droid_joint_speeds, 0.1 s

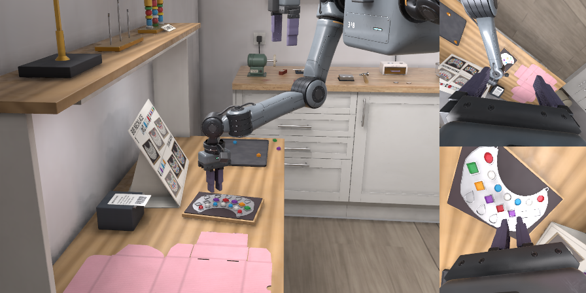R joints 15 -8 -12 68 39 -83 53, 499 -151 68, 0 0 -100, 98 22 0, 18. L joints 135 3 -100 113 -63 37 -155, 315 -56 539, 0 0 -100, 0 100 0, 94. Torso joints 616. Base. Camera 917 1259 709, -28 -90 -32, -95 30 -1

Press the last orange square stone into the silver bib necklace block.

[0.02, 0.01, 0.01, -0.01, -0.01, 0.00, 0.00, 0.81, 0.00, -0.01, -0.01, -0.02, 0.00, 0.00, -0.01, 0.00, 0.000, 0.095, -0.087, 0.00]
